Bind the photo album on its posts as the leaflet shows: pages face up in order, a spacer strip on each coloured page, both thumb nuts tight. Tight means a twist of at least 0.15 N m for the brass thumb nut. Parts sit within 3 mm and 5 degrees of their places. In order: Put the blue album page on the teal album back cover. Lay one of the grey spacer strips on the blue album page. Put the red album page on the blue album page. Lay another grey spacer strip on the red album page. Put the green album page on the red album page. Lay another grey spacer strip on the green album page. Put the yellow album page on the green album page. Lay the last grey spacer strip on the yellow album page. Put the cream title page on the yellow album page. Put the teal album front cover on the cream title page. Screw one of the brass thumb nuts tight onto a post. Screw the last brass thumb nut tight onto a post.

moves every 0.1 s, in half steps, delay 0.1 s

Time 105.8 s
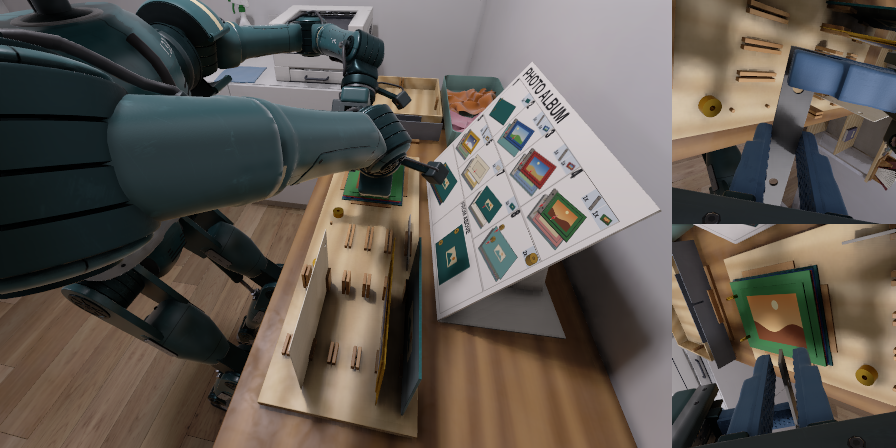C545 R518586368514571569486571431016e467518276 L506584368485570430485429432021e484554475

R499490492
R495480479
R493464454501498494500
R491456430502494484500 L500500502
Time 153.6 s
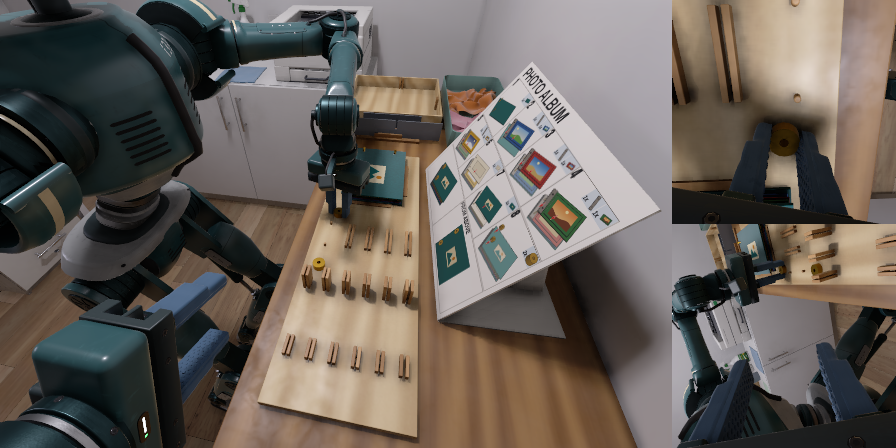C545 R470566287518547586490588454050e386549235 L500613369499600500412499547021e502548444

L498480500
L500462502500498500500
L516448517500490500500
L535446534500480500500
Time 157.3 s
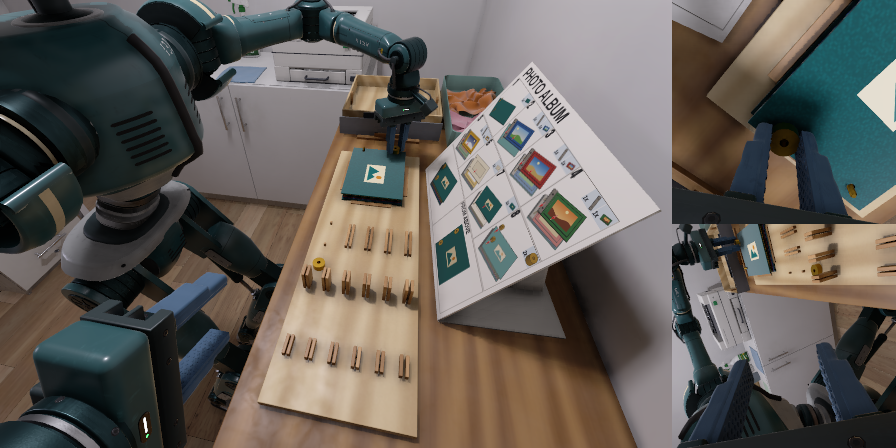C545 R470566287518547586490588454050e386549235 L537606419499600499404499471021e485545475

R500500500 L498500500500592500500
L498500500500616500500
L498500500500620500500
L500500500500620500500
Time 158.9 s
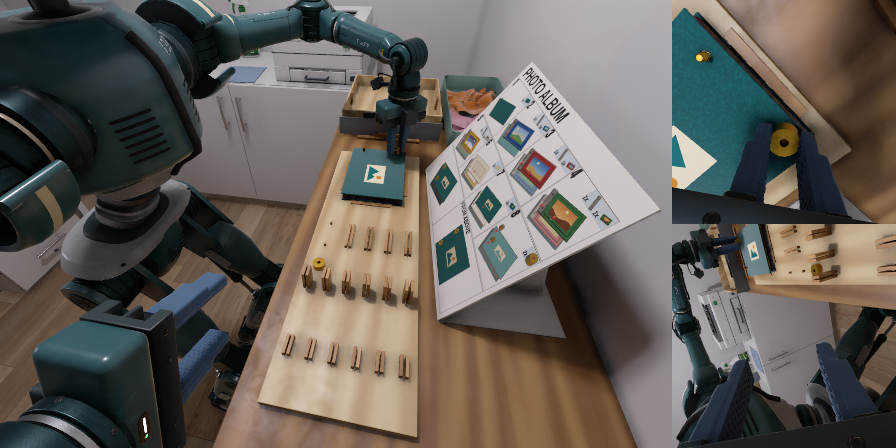C545 R470566287518547586490588454050e386549235 L536606420501600501596499528021e486545474

L500502500500620500500
L500502500500618500500
L500502500500618500500
Re500500498 L498502500500620500500e500496500
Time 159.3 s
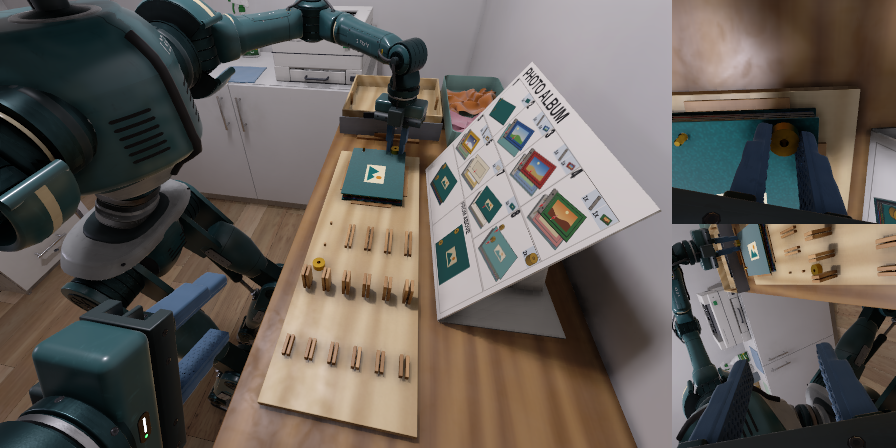C545 R470566287518547586490588454050e386548235 L537606420501600500583499445021e485545474

L498502500500620500500
L498502500500620500500
L498502500500620500500
L498502500500620500500
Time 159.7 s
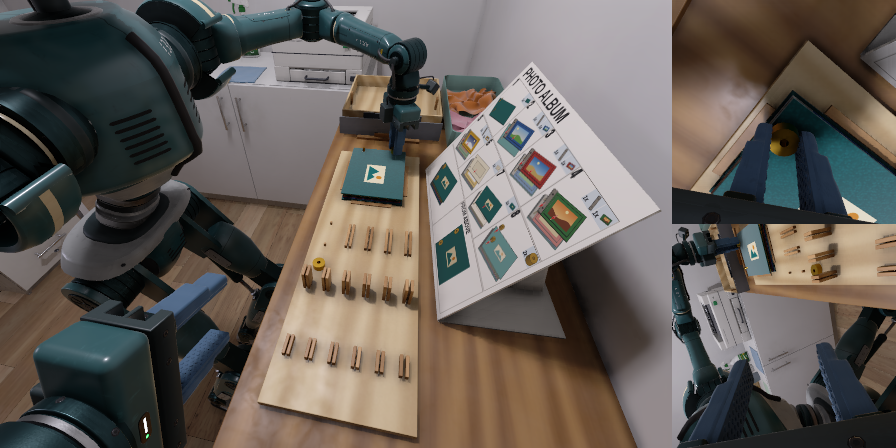C545 R470566287518547586490588454050e386549235 L537606420501600499512499401021e485545474

L498502502500610500500
L498502502500570500500e502496500
Re502504500 L498502500500528500500
hold
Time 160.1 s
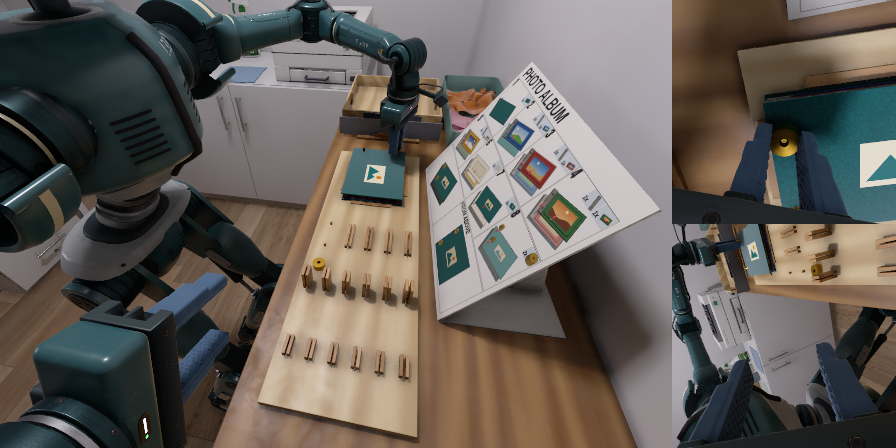C545 R470566287518547586490588454050e386548235 L537607419500600499442499418021e485545475

hold
L498502500500498500514
L498502500500498500510
hold
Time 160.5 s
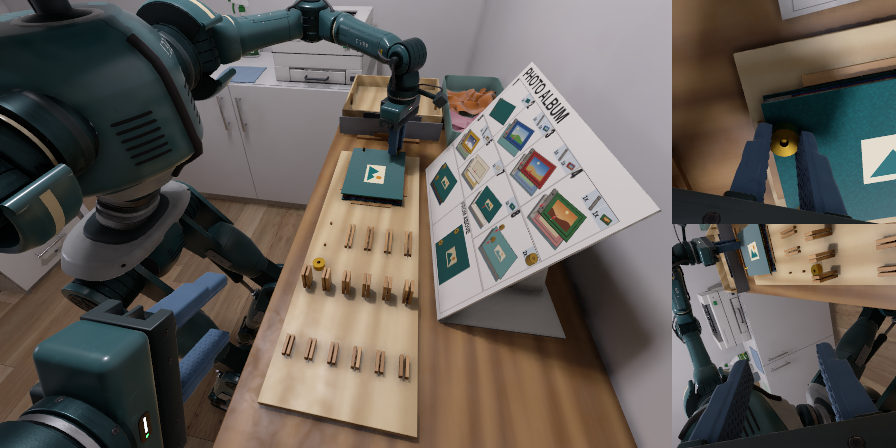C545 R470565287518547586490588454050e386549235 L537607419500600499440499420021e485545475

R500500500 L500500500500500500500
L500500500500492500500
L500500500500450500500
L500500500500404500500e502496498
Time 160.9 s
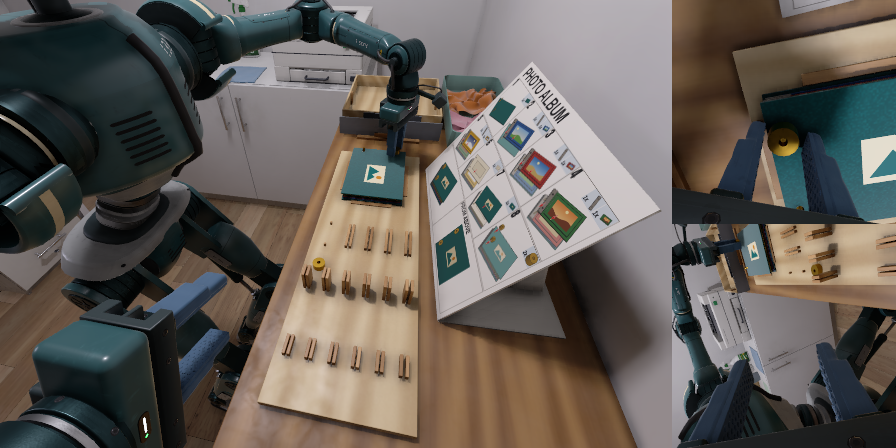C545 R470565287518547586490588454050e386549235 L537607419500600499442499418031e485546475

L500500500500382500500
L502500500500378500500
L500500502500378500500
Re500500498 L500498500500378500500e500496500
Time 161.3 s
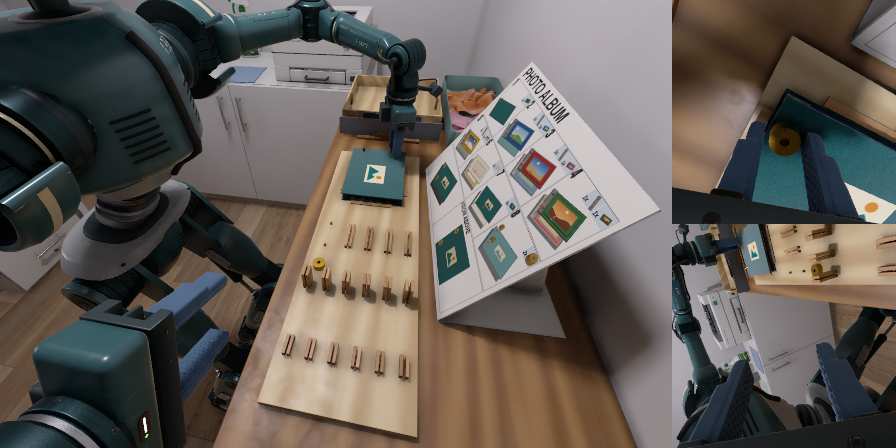C545 R470566287518547586490588454050e386548235 L537607420500600499516499401031e485545474

L500498500500378500500
L502500500498376500500
L500500500498376500500
L500500500500378500500e502498500
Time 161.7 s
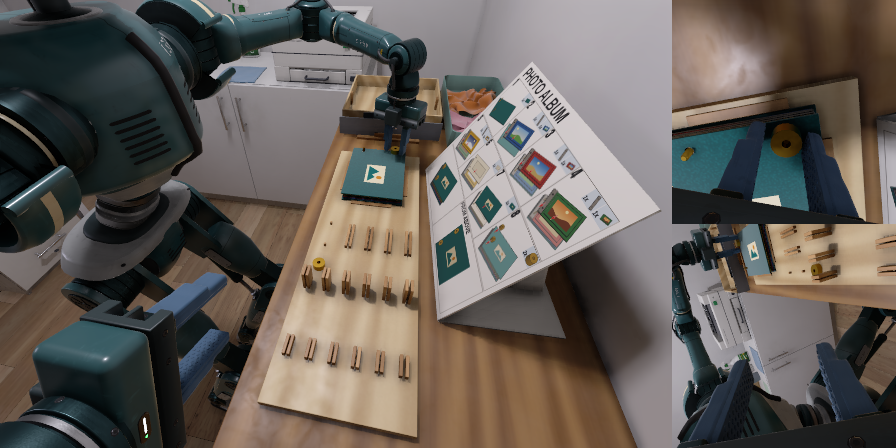C545 R470566287518547586490588454050e386548235 L537607420501600500587499450031e485545474

Re502506502 L500498498500378500500
L500498498500378500500
L498500502500378500500e500498500
L500498502500376500500
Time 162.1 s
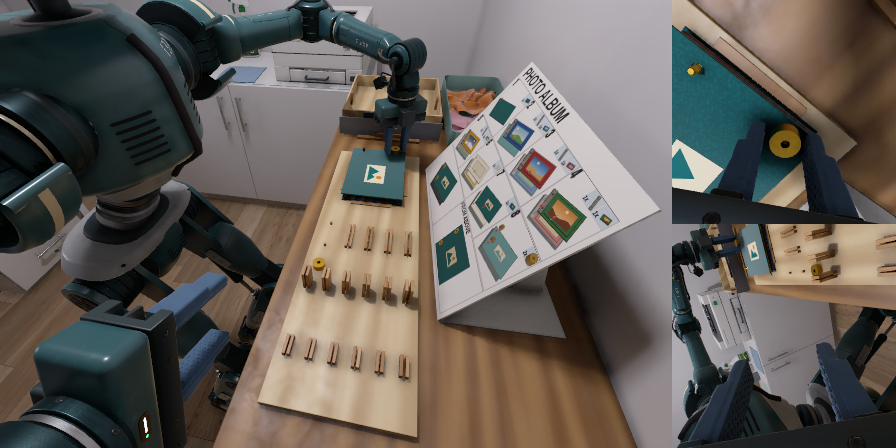C545 R470566287518547586490588454050e386549235 L536607420501600500593499536031e485546474

L500500502500376500500
L500500500500378500500
Re500500498 L500500500500378500500e500496500
L500498500500378500500
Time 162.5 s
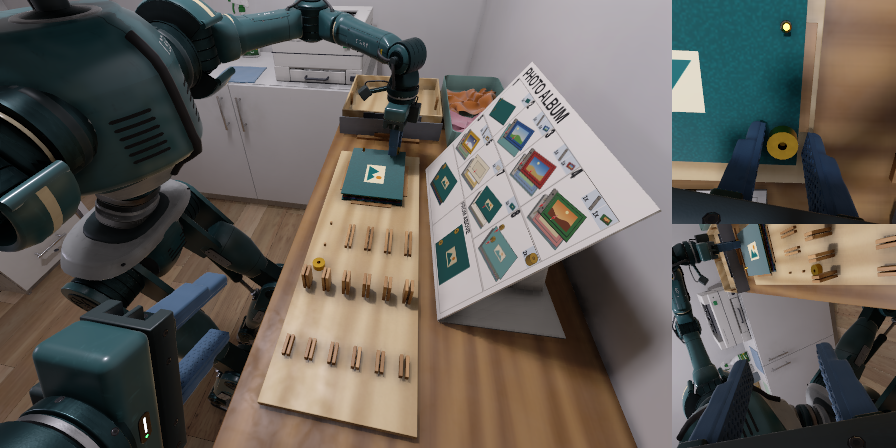C545 R470566287518547586490588454050e386548235 L536606420500600501530499596031e485545475

L500498498500376500500
L500500498500376500500
Re500502500 L500500500500378500500e500496498
L500500500500378500500
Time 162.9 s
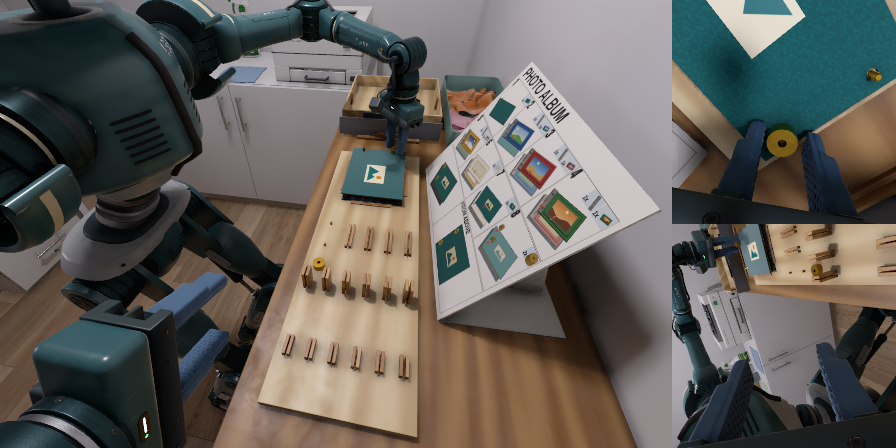C545 R470565287518547586490588454050e386548235 L536606419500600501444499583031e485545474

L500498500500378500500
L500500500500386500470
L502500500500426500500
hold
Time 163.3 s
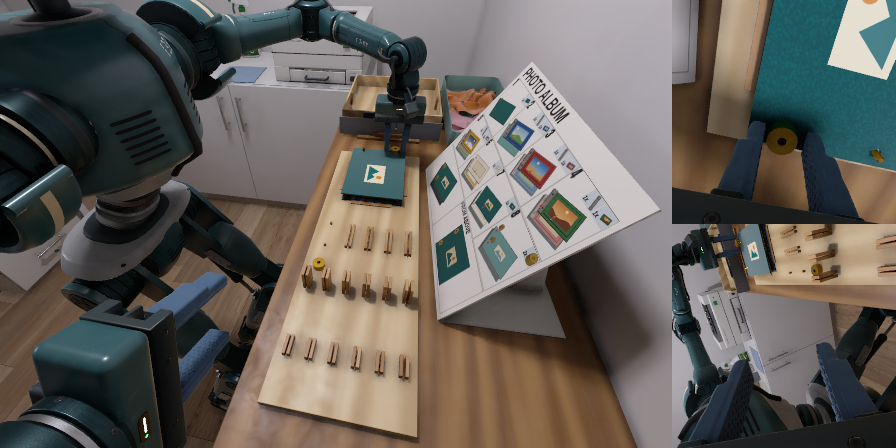C545 R470565287518547586490588454050e386549235 L536606419499600500401499510028e485545475

hold
L498500500500508500500
L498500500500550500500
L498500500500596500500e498496500
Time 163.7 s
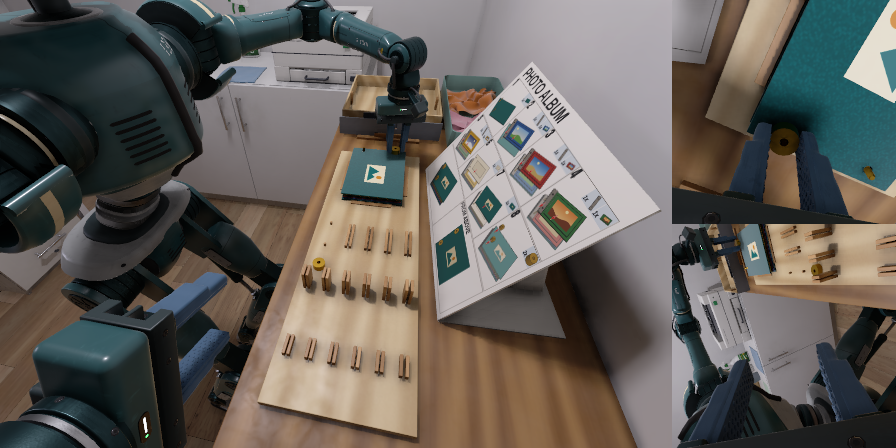C545 R470565287518547586490588454050e386549235 L537606419499600500400499500021e485545474

L500500502500618500500
L500500502500624500500
L500500502500624500500
L500500502500624500500
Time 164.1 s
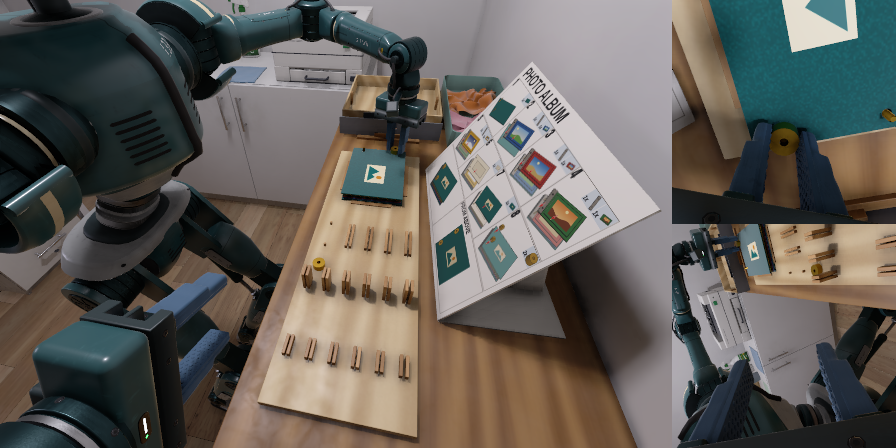C545 R470566287518547586490588454050e386549235 L536606419500600500428499570021e485545474

Re502500500 L500500502500622500500e500494498
L500500502500622500500
L500500500500624500500
L500500500500624500500
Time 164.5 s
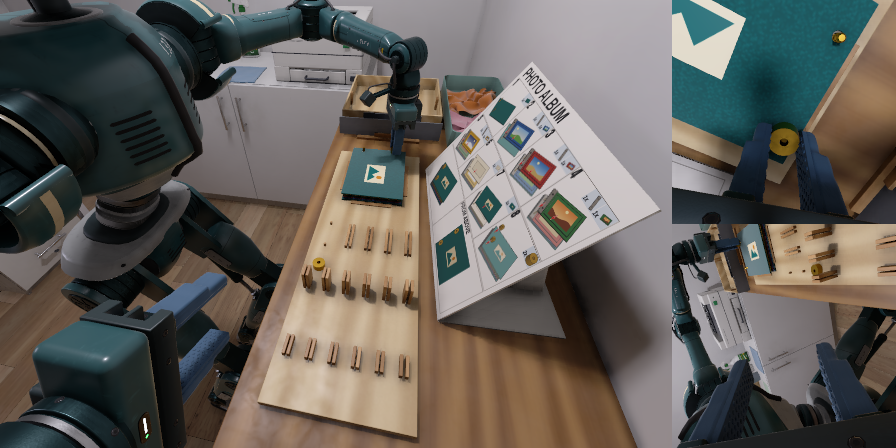C545 R470566287518547586490588454050e386549235 L536606420500600501509499600021e485545474

L500500500500622500500
L500502500500622500500
L500500500500624498500e500496502
Re502504502 L500500500500624500500
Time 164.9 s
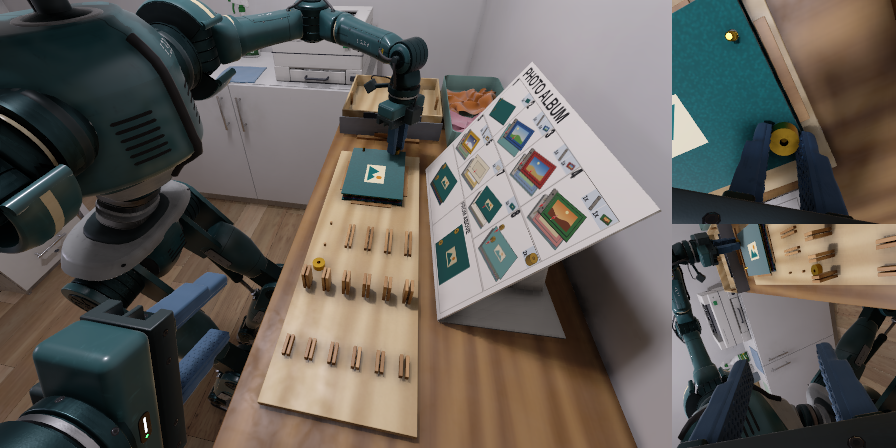C545 R470565287518547586490588454050e386549235 L536606420501600500583499555021e485546474

L498500500500622500500
L498500500500622500500e496500501
L498500500500624500500
L500500500500624500500
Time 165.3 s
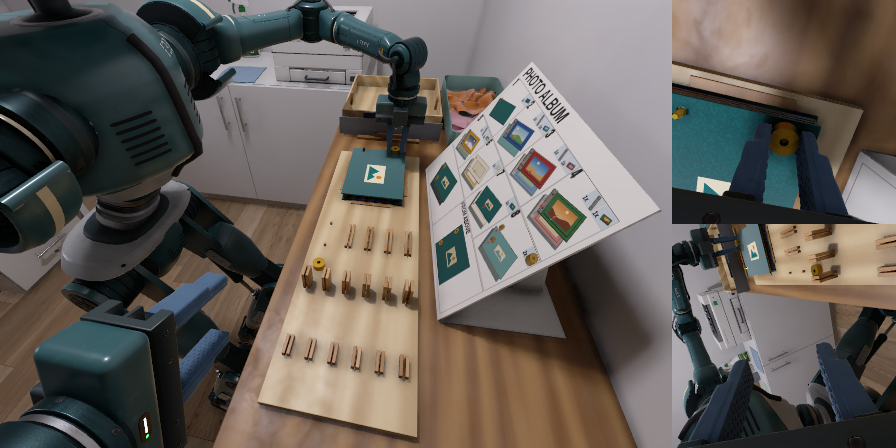C545 R470565287518547586490588454050e386549235 L537606420501600500595499469021e485545474

L498500500500622500500
Re500500498 L498500500500622500500e500494502
L498500500500622500500
L498500500500624500500
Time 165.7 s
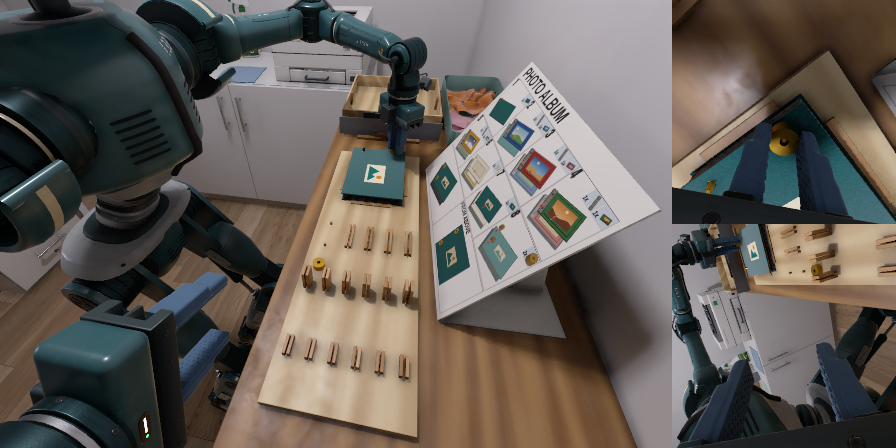C545 R470565287518547586490588454050e386549235 L537606420501600499536499407021e485545474

L498500500500624500500
L498500500500614500500
L498500500500572502500
L498500500502528502500
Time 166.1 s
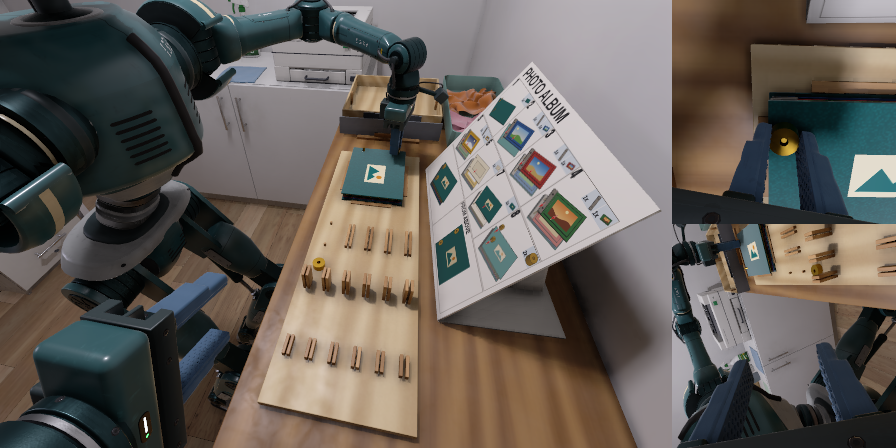C545 R470565287518547586490588454050e386549235 L537606419500600499451499413021e485545475

hold
L498500500500500500500
hold
hold
L498500500500500500514
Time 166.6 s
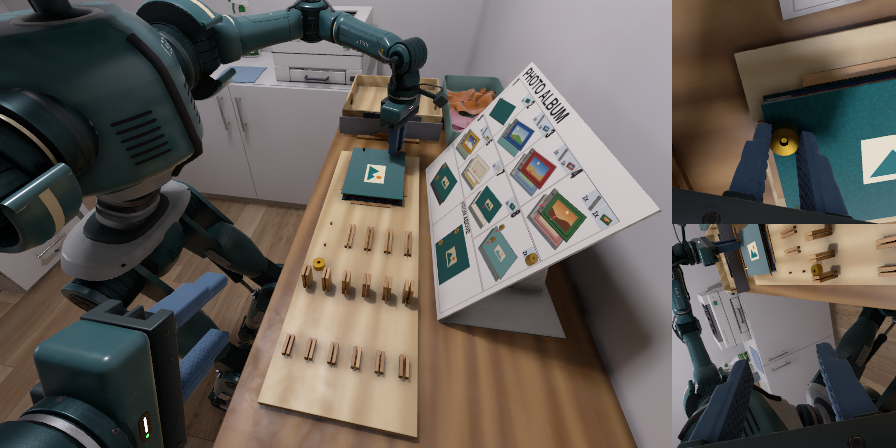C545 R470565287518547586490588454050e386549235 L537606419500600499441499420021e485546474

L498500500500500500509
hold
hold
L500500500500490500500
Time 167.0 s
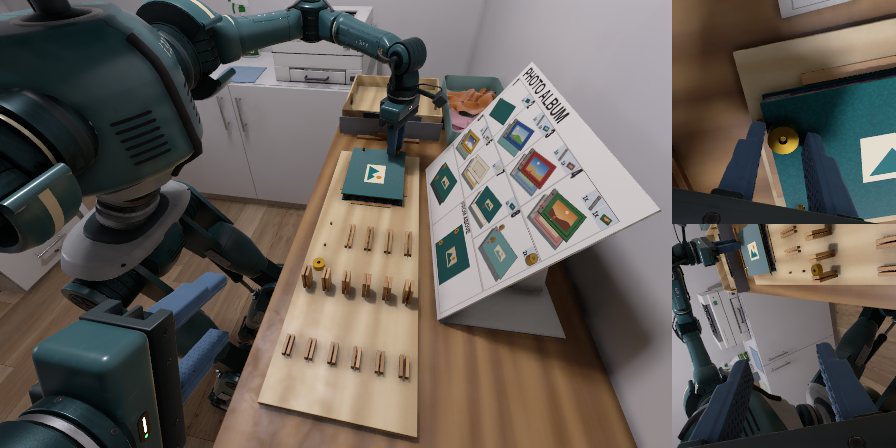C545 R470565287518547586490588454050e386549235 L537606419500600499440499420030e485546475

L500500500500450500500e502496498
L502500500500406500500
L502500500500382500500
L500502500500378500500
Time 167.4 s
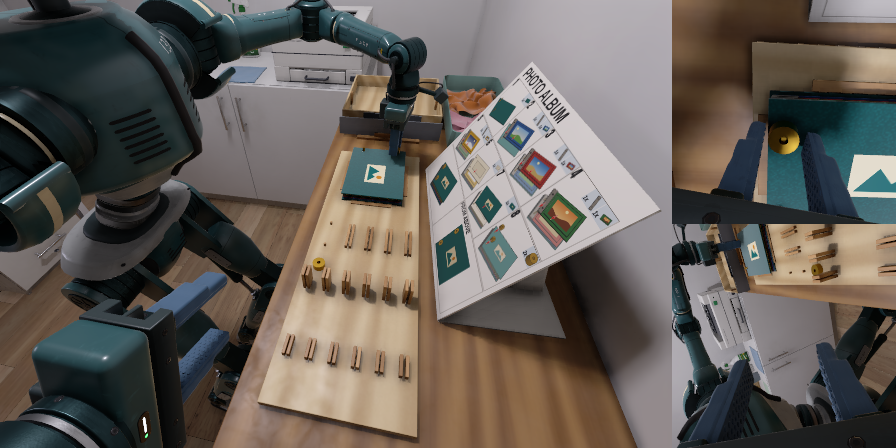C545 R470565287518547586490588454050e386548235 L537606419500600499471499404030e485545474

L500500500500378500500e502496500
L500498500500378500500
L500498500500376500500
L500502500500376500500
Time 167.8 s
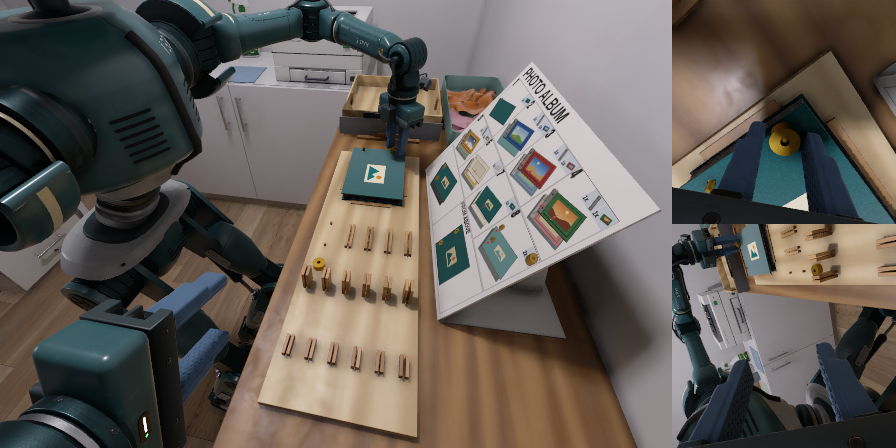C545 R470565287518547586490588454050e386548235 L537606420501600499556499417030e485545474

Re500500498 L502500500500378500500e500496500
L502498500500378500500
L500498500500376500500
L498502500500376500500
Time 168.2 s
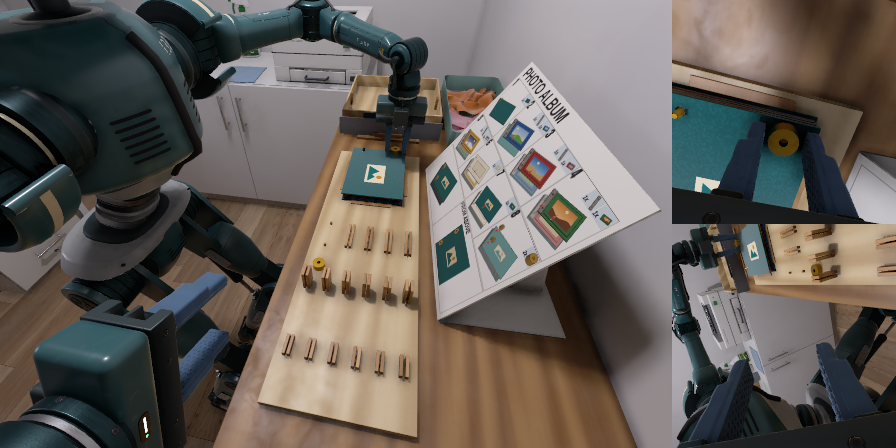C545 R470566287518547586490588454050e386548235 L537606420501600500600499493030e485545474

L500502500500378500500
Re500500498 L500500500500378500500e500496500
L500500500500378498500
L500500498500378498500
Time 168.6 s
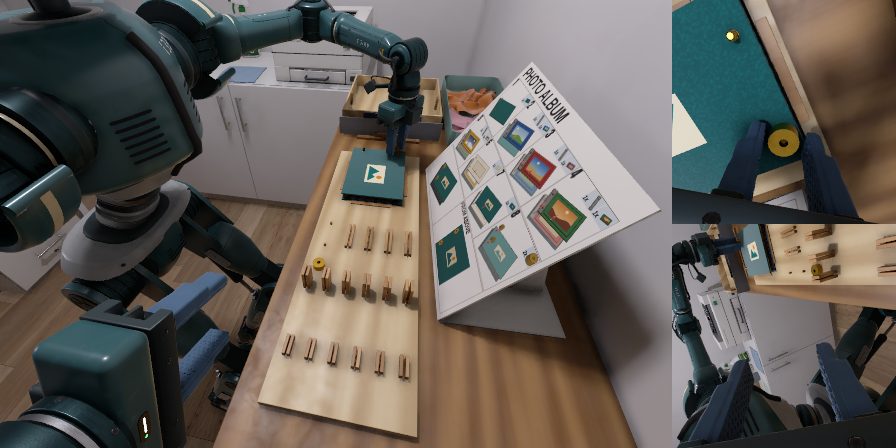C545 R470565287518547586490588454050e386548235 L536606420500600501568499573030e485545474

L500500498500378500500
L500500500500376502500e500498500
Re502506502 L500500500500376500500
L500500500500378500500e500496498
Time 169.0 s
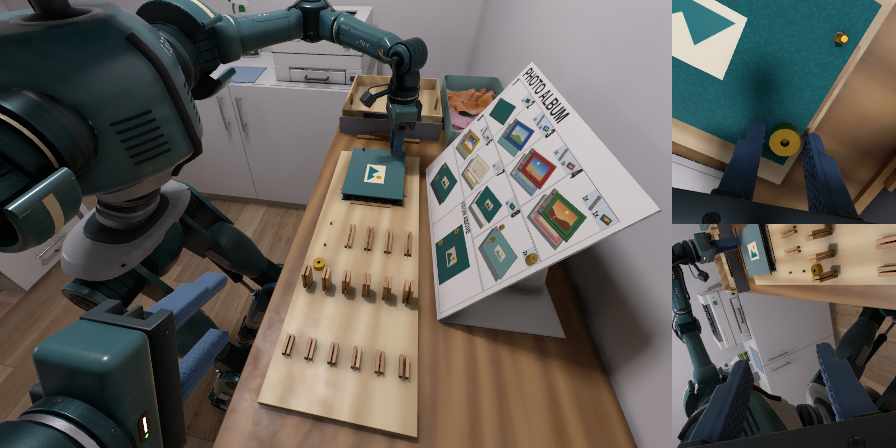C545 R470565287518547586490588454050e386548235 L536606419500600501485499599030e485545474

L500500500500378500500
L500498498500378500500
L498500500500378500500
L500500500500386500470
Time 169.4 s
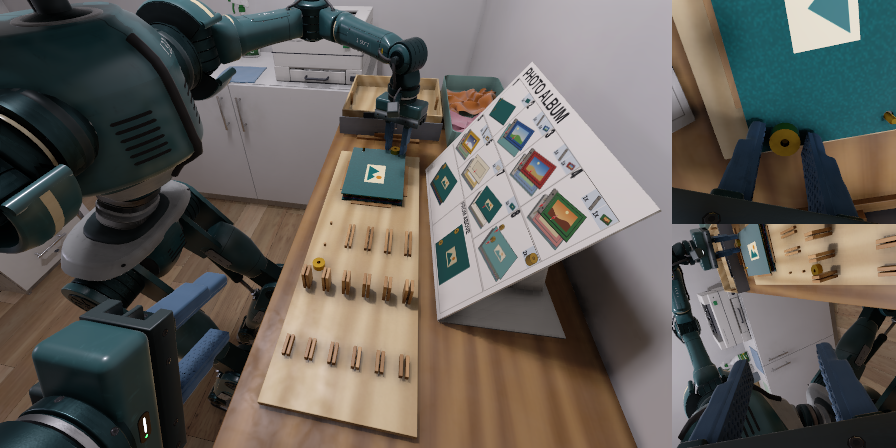C545 R470565287518547586490588454050e386549235 L536606419499600500414499551030e485545474

L500500500500426500500
hold
L500500500500496500500
L500500500500508500500e500494498
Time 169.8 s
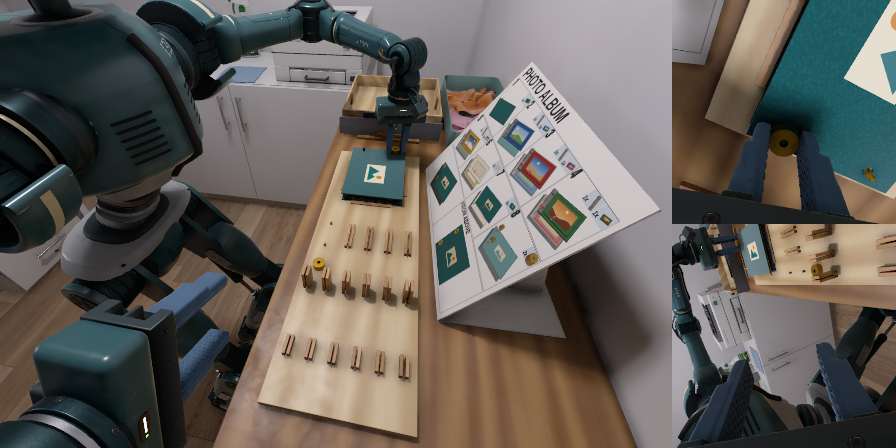C545 R470565287518547586490588454050e386549235 L537606419499600500400499498022e485545474

L500500500500550500500e500492498
L500500500500594500500
L500500500500618500500
L500500500500622500500
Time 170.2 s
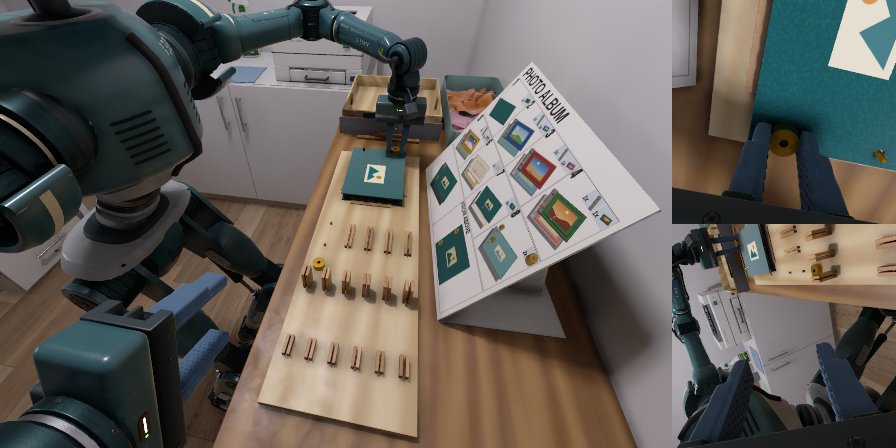C545 R470566287518547586490588454050e386549235 L536606419499600500405499532022e485545474

L500500500500622500500
L502500500500622500500
Re502500500 L500500500500624500500e500494498
L500500500500624500500
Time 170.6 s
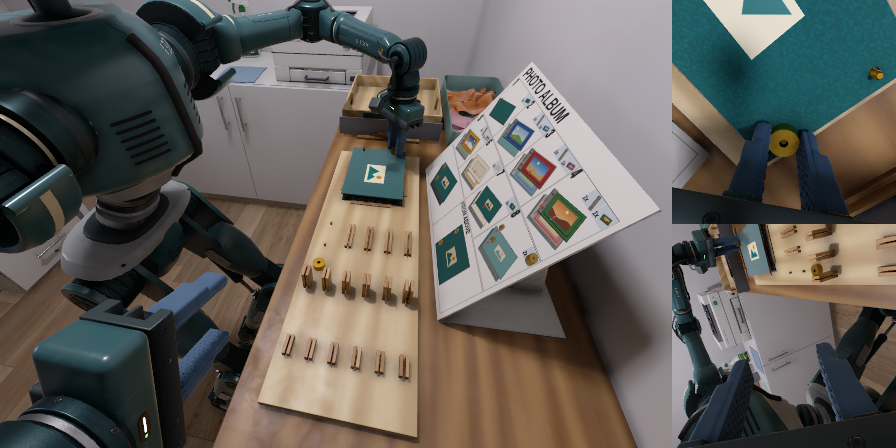C545 R470565287518547586490588454050e386549235 L536606419500600501465499594022e485546474

L500500500500622500500
L500500500500622500500
L498502500500624500500
L498502500500624500500
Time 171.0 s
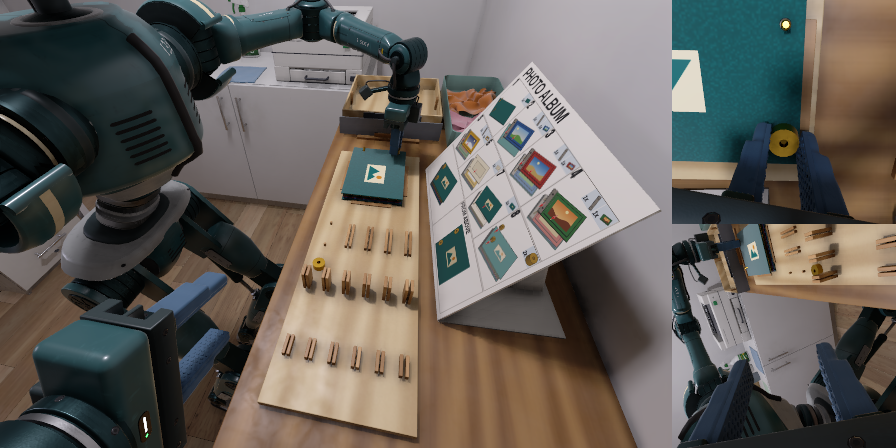C545 R470565287518547586490588454050e386549235 L536606420500600501551499586022e485545474

L498502500500622500500e502498500
L498502500500622500500
L498502500500624500500
L498502500500624500500
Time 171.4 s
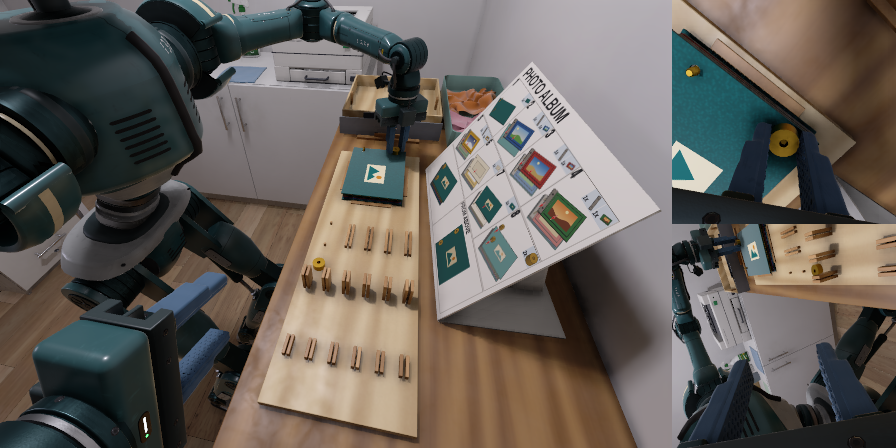C545 R470565287518547586490588454050e386548235 L537606420501600500599499514022e485545474

L498500500500624500500e500496502
Re502504500 L496500499500622500500
L496500499500622500500
L496502499500622500500e500500502
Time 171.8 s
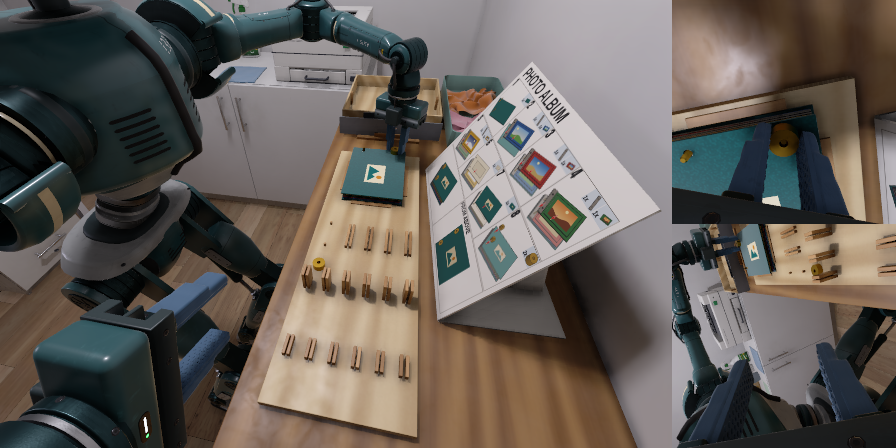C545 R470566287518547586490588454050e386549235 L537606420501600499572499431022e485545474

L496502499500624500500
L496502501500624502500
L496502501500624502500
Re500500498 L496500501500614502500e500496500
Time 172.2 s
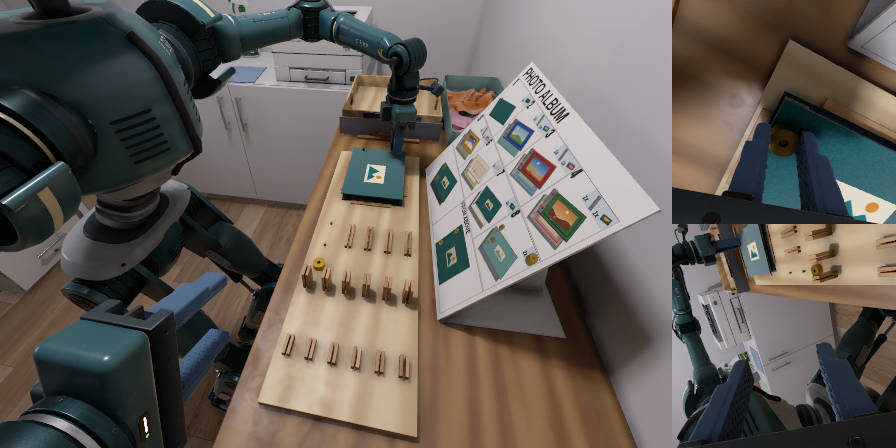C545 R470566287518547586490588454050e386548235 L537606420501600499491499400022e485545474

L496500501502572502500
L496500501502528502500
hold
hold
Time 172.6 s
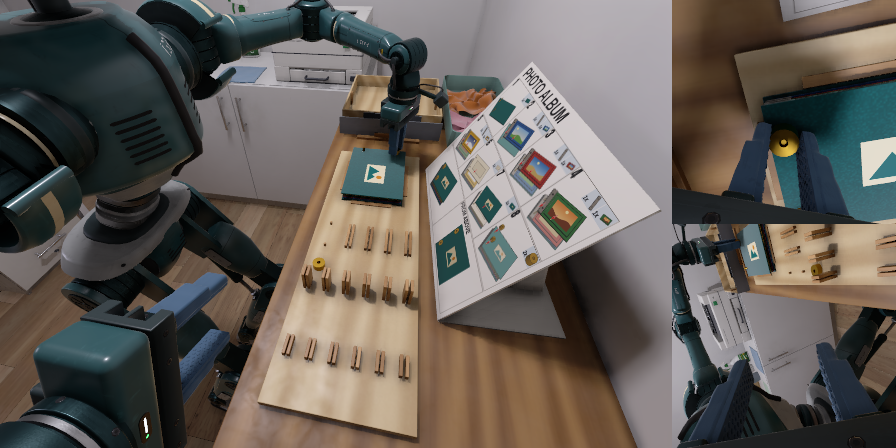C545 R470566287518547586490588454050e386549235 L537607419500600499441499420022e485545474

L496500501500500500514
L496500501500500500508
hold
hold
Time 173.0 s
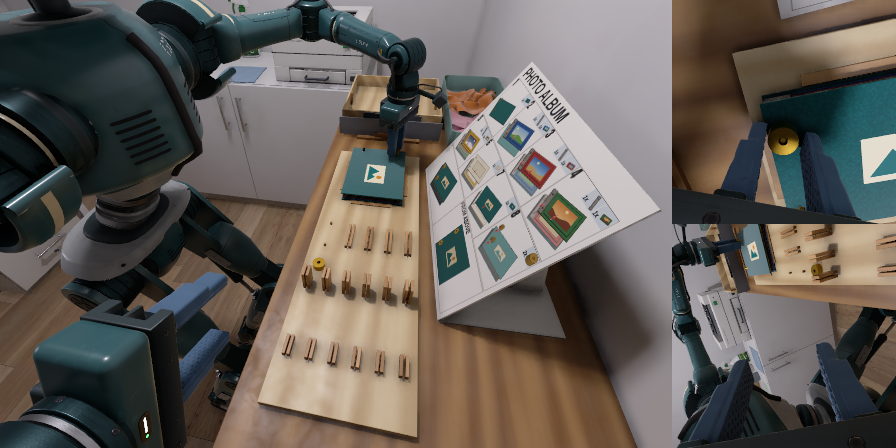C545 R470565287518547586490588454050e386548235 L537607419500600499440499420030e485545475

L502500500500490502500
L500500500500448500500
L500500500500404500500
L500502500500382500500
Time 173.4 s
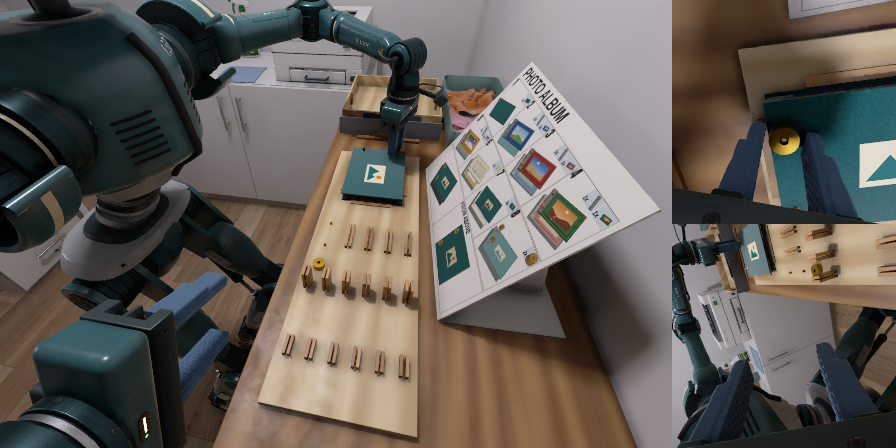C545 R470565287518547586490588454050e386548235 L537607419500600499453499412030e485545475

L500502500500378500500
L500502500500378500500e502496500
Re502504502 L500500500500378500500
L500500500500378500500
